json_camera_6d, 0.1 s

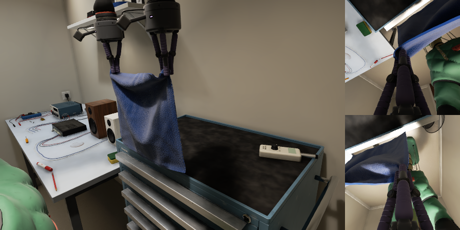R -14 -109 514, 7 95 30, 83 11 -54, 7. L -193 -153 698, 8 95 30, 62 19 -76, 5. Camera 1331, -7 -95 -29
{"right": {"position": [-0.014, -0.109, 0.514], "rotation": [0.551, -0.292, 0.782, 0.831, 0.112, -0.544], "gripper": 0.007}, "left": {"position": [-0.193, -0.153, 0.698], "rotation": [0.783, -0.248, 0.571, 0.617, 0.194, -0.762], "gripper": 0.005}}

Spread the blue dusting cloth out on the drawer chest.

{"right": {"position": [0.014, -0.068, 0.552], "rotation": [0.545, -0.355, 0.760, 0.831, 0.104, -0.547], "gripper": 0.006}, "left": {"position": [-0.164, -0.109, 0.737], "rotation": [0.770, -0.317, 0.554, 0.625, 0.199, -0.755], "gripper": 0.000}}
